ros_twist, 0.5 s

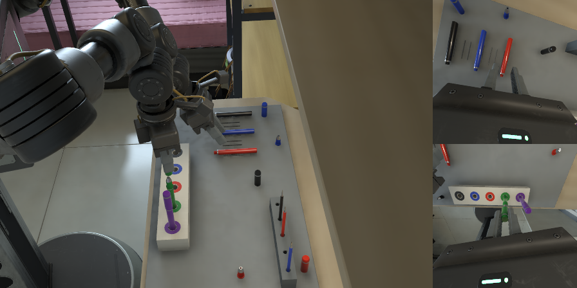R 410 -304 1088, 1 0 -100, 5 -100 0, 14. L 554 -138 977, 45 -8 -89, -17 -99 0, 28. Base. Camera 382 -942 1742, 14 70 -70, 97 -24 -4

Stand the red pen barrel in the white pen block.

right_twist: {linear: {x: -0.001, y: 0.000, z: 0.001}, angular: {x: 0.00, y: 0.01, z: 0.01}}
right_gripper: {position: 0.000}
left_twist: {linear: {x: 0.003, y: -0.002, z: 0.000}, angular: {x: 0.00, y: -0.03, z: -0.03}}
left_gripper: {position: 0.028}
cmd_vel: {linear: {x: 0.000, y: 0.000}, angular: {z: 0.000}}
